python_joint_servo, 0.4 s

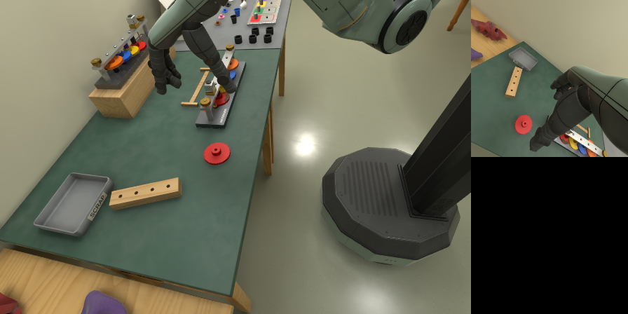R joints -34 34 100 -20 -101 24, 640 318 1057, 0 0 -100, 100 0 0, 106, tips 19 -13 148, 25 125 149, 5 99 146, -16 107 146. Torso joints 680. Base. Camera 450 665 1310, 24 -58 -78, -97 -20 -15
arm.servo_j([-0.599, 0.588, 1.752, -0.353, -1.770, 0.426])
arm.gripper.move(0.106)
arm.move_thumb(0.019, -0.013, 0.148)
arm.move_index(0.025, 0.125, 0.149)
arm.move_middle(0.005, 0.099, 0.146)
arm.move_ring(-0.016, 0.107, 0.146)
torso.move(0.680)
base.move(0.000, 0.000, 0.000)

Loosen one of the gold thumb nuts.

arm.servo_j([-0.599, 0.588, 1.751, -0.353, -1.769, 0.426])
arm.gripper.move(0.081)
arm.move_index(0.020, 0.125, 0.148)
arm.move_middle(0.008, 0.053, 0.094)
arm.move_ring(-0.013, 0.048, 0.081)
